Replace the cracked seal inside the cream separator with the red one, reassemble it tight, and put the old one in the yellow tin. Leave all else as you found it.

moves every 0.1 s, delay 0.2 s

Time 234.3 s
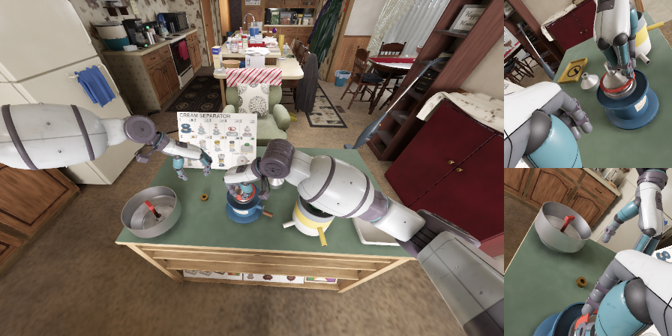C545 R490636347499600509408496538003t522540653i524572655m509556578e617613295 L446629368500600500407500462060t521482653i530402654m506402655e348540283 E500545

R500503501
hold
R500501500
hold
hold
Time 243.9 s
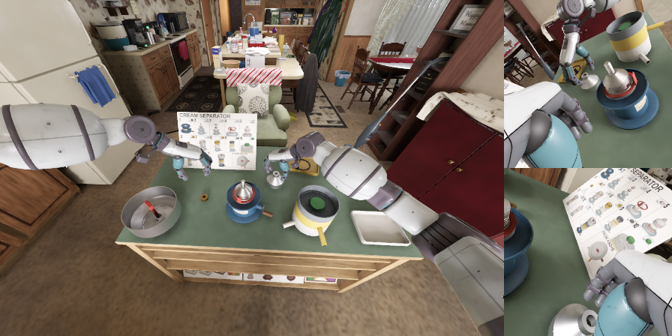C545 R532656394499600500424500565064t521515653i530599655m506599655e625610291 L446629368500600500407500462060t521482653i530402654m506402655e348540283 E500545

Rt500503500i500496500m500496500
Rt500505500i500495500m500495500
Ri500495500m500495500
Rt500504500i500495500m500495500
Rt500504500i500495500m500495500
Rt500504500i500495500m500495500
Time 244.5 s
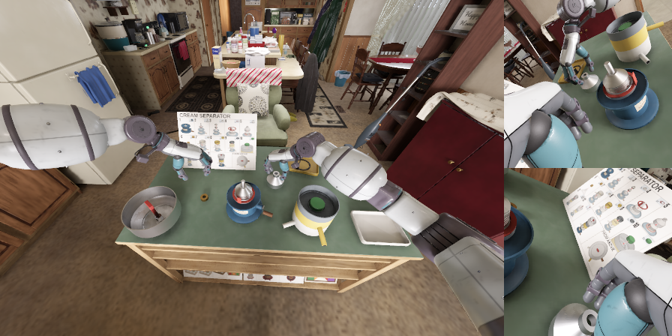C545 R532656394499600500424500565052t521521653i530594655m506593655e625610291 L446629368500600500407500462060t521482653i530402654m506402655e348540283 E500545

Rt500504500i500495500m500495500
Rt500504500i500495500m500495500
Rt500504500i500495500m500495500
Rt500505500i500495500m500495500
Rt500505500i500495500m500495500
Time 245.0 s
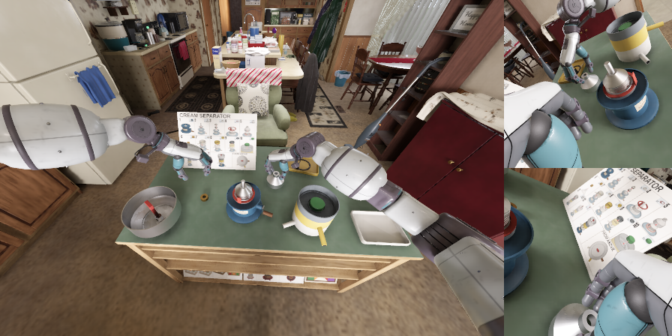C545 R532656394499600500424500565038t522527653i530586655m506585655e625610291 L446629368500600500407500462060t521482653i530402654m506402655e348540283 E500545

Rt500505500i500495500m500495500
Rt500505500i500494500m500495500
Rt500505500i500494500m500500499
Rt499500500i500494500m500501500
Rt500502500i500499500m500499500
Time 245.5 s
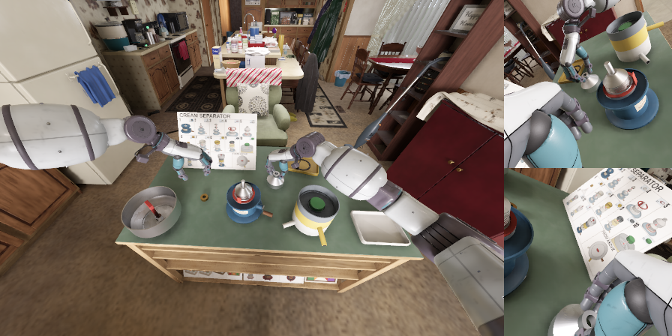C545 R532656394499600500424500565026t522533654i529578655m506580655e625610291 L446629368500600500407500462060t521482653i530402654m506402655e348540283 E500545

Rt500510497i500494498m500495499
Rt502518495i500491496m500493498
Rt501516496i500491497
Rt501517496i500491497m500494498
hold
Ri499490497m501493498
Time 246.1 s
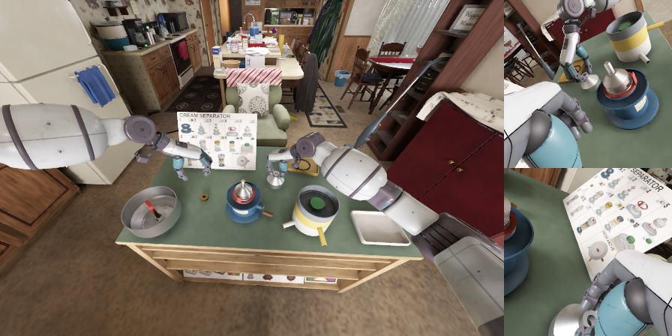C545 R532656394499600500424500565022t522535653i530575654m505579655e625610291 L446629368500600500407500462060t521482653i530402654m506402655e348540283 E500545

Rt501517495m501493497
R500499501t501518495
R500496501m500492497
R500492500i500489496
R501484500t502519494
R501476500m501492497
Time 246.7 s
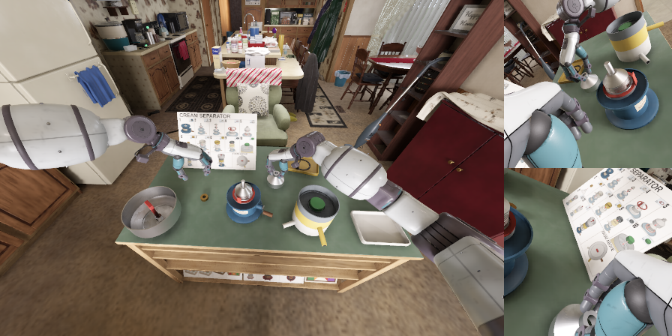C545 R532655394499600500424500565021t522536653i530575654m505579654e625610291 L446629368500600500407500462060t521482653i530402654m506402655e348540283 E500545

R500468501t502521494i499488496
R499465500t501521494m501490496
R498463498
R497462496
R492462492m501489496
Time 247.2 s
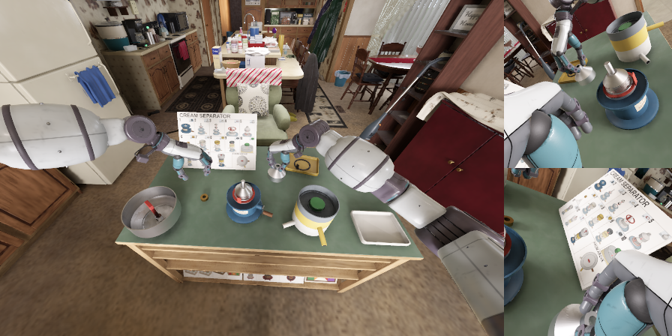C545 R532640394499600500424499565019t523537653i530573654m505580655e626605294 L446629368500600500407500462060t521482653i530402654m506402655e348540283 E500545

R488462489
R484461487
R483461487e498485512
R482462486
R482464484
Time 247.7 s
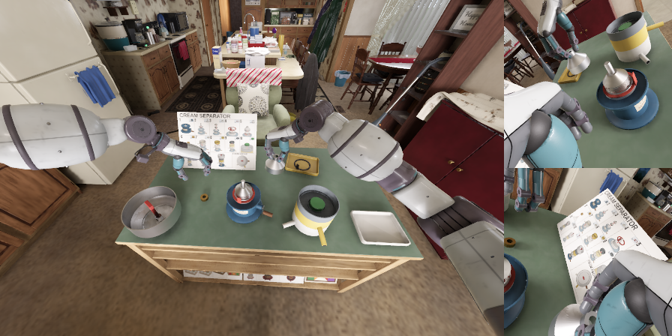C545 R526621389499600500424499565019t523537653i529573654m505580655e626599299 L446629368500600500407500462060t521482653i530402654m506402655e348540283 E500545

R479469482
R475474480
R471482475
R469487472
R468490469t500520494
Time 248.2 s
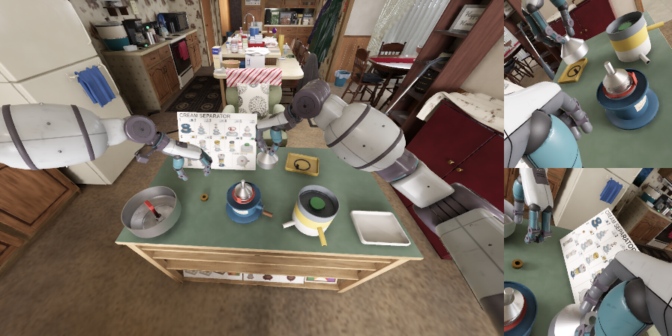C545 R515607379499600500424500565019t523537653i529573654m505580655e623595304 L446629368500600500407500462060t521482653i530402654m506402655e348540283 E500545

R469491468
R469493468
R471495471
R474499475
R480504479
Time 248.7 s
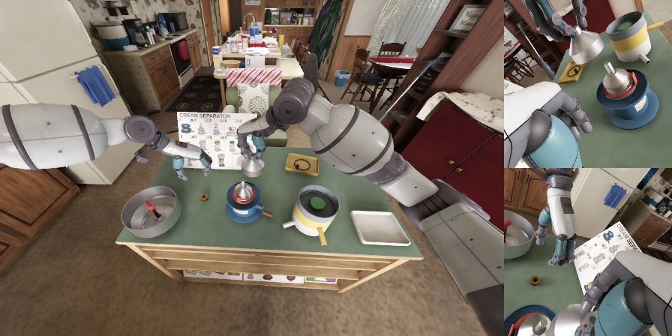C545 R499603364499600500424499565019t522537653i529573654m505580655e616597308 L446629368500600500407500462060t521482653i530402654m506402655e348540283 E500545

R488511487
R494517493
R498521498
R499523499
R500521500
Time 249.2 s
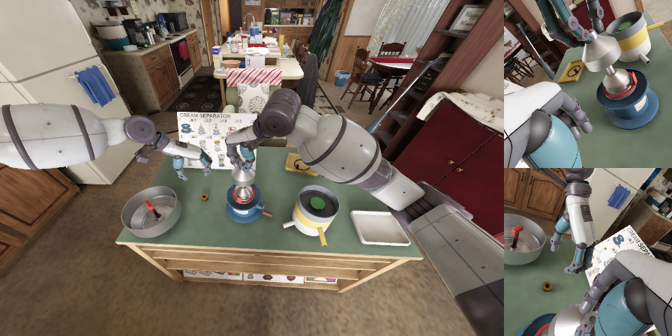C545 R493609357499600500424500565019t522537653i529573654m505580655e613601308 L446629368500600500407500462060t521482653i530402654m506402655e348540283 E500545

R500517500e504505494
R500512500
R500507501t499520494i500491497m501488495
hold
hold
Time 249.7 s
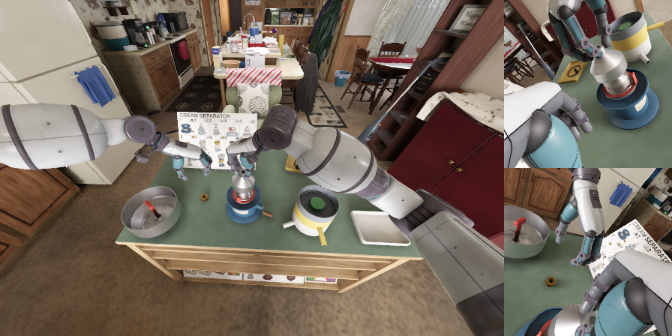C545 R493617358499600500424500565019t522537653i530573654m505580655e614604305 L446629368500600500407500462060t521482653i530402654m506402655e348540283 E500545

hold
R500500499501500500500
R500501499502500499500
R499503497503500498500
R498504497503500498500
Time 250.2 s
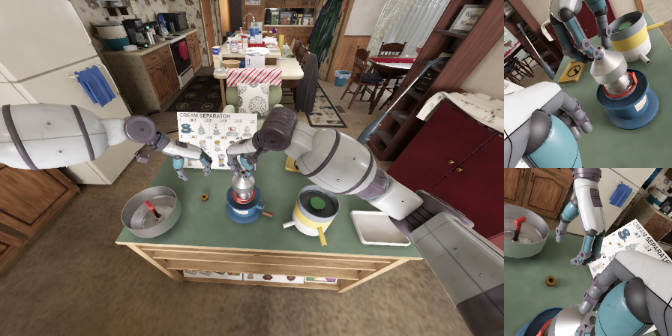C545 R493617358500600501424499565019t522537653i530572653m505580655e614604305 L446629368500600500407500462060t521482653i530402654m506402655e348540283 E500545

R497505496503500498500
R498506498503500499500
R499506498502500499500
R500506499
R500504500
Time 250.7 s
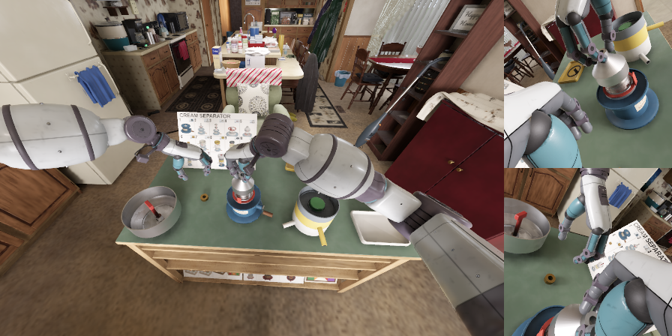C545 R492620357503600506424498565019t522537653i530572653m505580655e614605304 L446629368500600500407500462060t521482653i530402654m506402655e348540283 E500545

R500503500
hold
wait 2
R500500500
R501501500
R501503500m501487494
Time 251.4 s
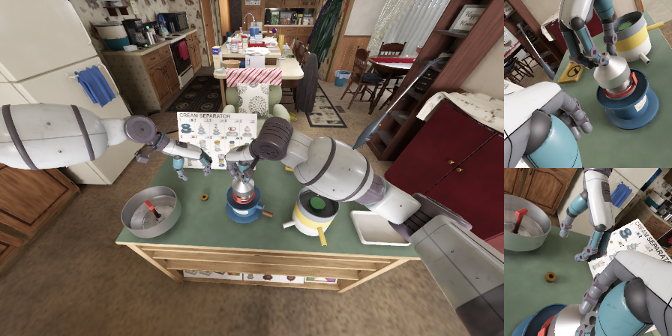C545 R492621357503600506424498565019t522537653i530572653m505580655e613606304 L446629368500600500407500462060t521482653i530402654m506402655e348540283 E500545

R500504500
R500505500
R500505499
R500505499
R500505500
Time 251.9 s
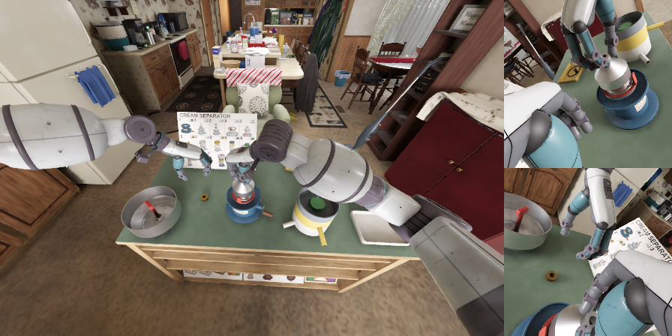C545 R492623356503600506424498565019t522537653i530572653m505580654e614607303 L446629368500600500407500462060t521482653i530402654m506402655e348540283 E500545

R500504501
R500503501
hold
hold
hold
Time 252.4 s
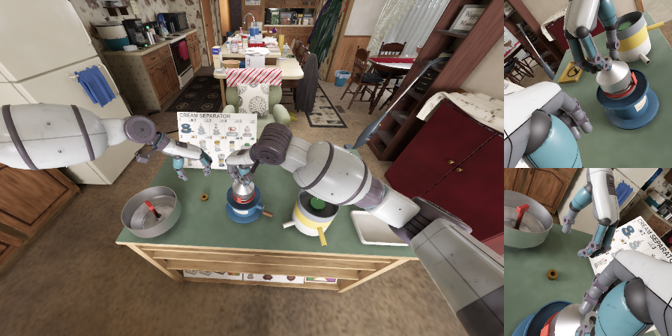C545 R492625357503600506424498565019t522537653i530572653m505580654e614608302 L446629368500600500407500462060t521482653i530402654m506402655e348540283 E500545

R500500500
R501501500
R501504500
R500506500
R500507500
R499506500
R500505500
R500505500
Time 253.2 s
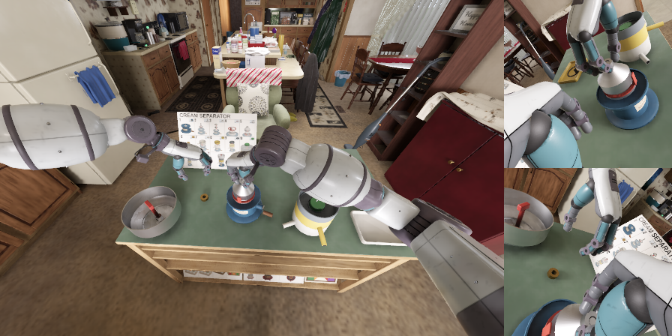C545 R492628357503600506424498565019t522537653i530572653m505580654e614609301 L446629368500600500407500462060t521482653i530402654m506402655e348540283 E500545

R500503500
R500502500
R500502500
hold
Ri499493498m502487494
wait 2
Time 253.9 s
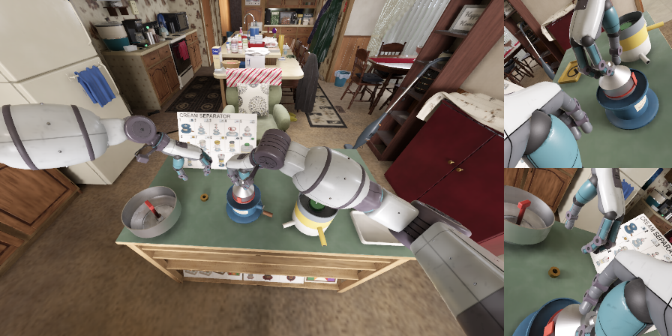C545 R492629357503600506424498565019t522537653i530572654m506580654e614610300 L446629368500600500407500462060t521482653i530402654m506402655e348540283 E500545

R500501500
R500500500
R500499500
hold
hold
R500500500t500510497i500496498m500493497
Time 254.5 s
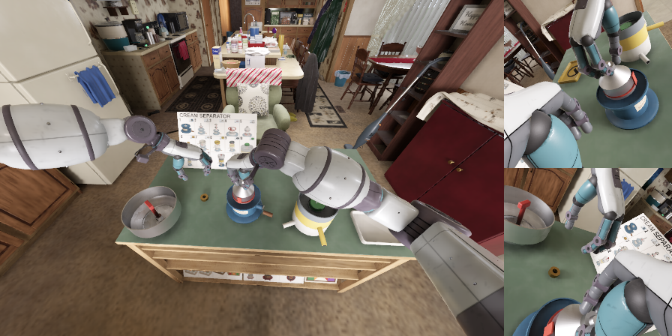C545 R492629356503600506424499565019t522537653i530572654m506580654e614610300 L446629368500600500407500462060t521482653i530402654m506402655e348540283 E500545

Rt500501500i500500501m500499500
Rt500499500i500501500m500501500
Ri500501500
Rt500499500m500501500
Ri500501500
Rt500496500i500506500m500505500
Rt500491500i500515500m500509499
Rt500489500i500517500m500512499
Rt500489500i500515501m500511500
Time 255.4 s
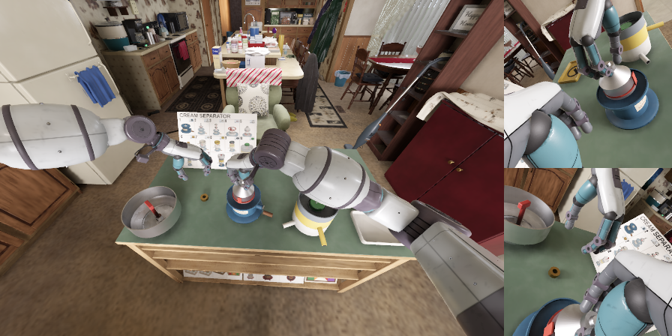C545 R492629356503600506424498565032t521531653i530580654m506586654e614610300 L446629368500600500407500462060t521482653i530402654m506402655e348540283 E500545

Ri500509501
Rm500502500
Ri500502500
Rm500499500
hold
hold
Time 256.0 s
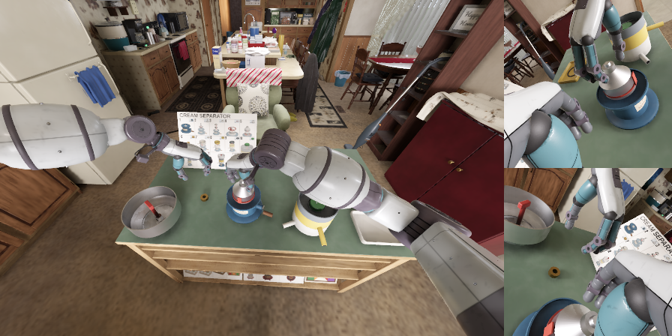C545 R492629356503600506424498565056t521520653i530596655m506596654e614610300 L446629368500600500407500462060t521482653i530402654m506402655e348540283 E500545

R500497500 L500502500500499500500
R500493500 L500505500500497500500
R501485501 L500511501500493500500
R502479501500499500500 L500516502500489500500
R508477502499498500500 L500521502500486500500
R517479503499497500500 L500523502501485500500e502497503
R531484507498494501500 L500525502501485500500e503497505
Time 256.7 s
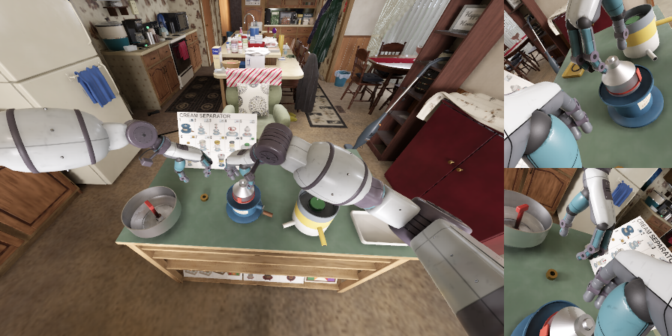C545 R493623357503600506423498564056t521520653i530596655m506596654e614606303 L446634369500600500412500452060t521482653i530402654m506402655e348540283 E500545

R541489510498492501500e534482486 L501523502501485500500
R550495512497491501500 L501524501500485500500
R553495513497490501500 L501523501500485500500
R553501511496489501500 L500526500500486500500
R552505510497488501500 L499526501501487500500
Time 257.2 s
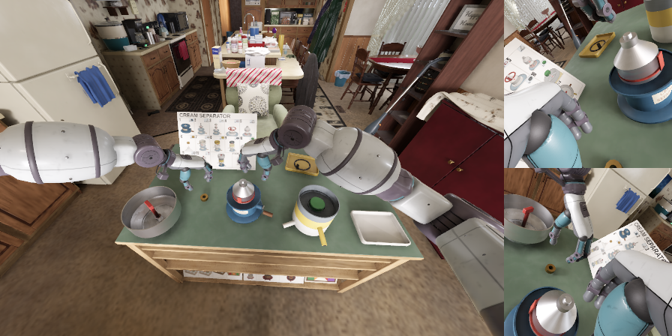C545 R511616361501600504416499555056t521520653i530596655m506596654e630598295 L446645370500600500428500431060t521482653i530402654m506402655e350541286 E500545

R551511509498488501500 L499525502501488500500
R550516508499488500500 L499525501501489501500
R546517507499488500500 L500524501501491501500
R539516506499489500500 L500522501501493500500e503516503
R528511505500492500500 L500516500500495500500e502511502
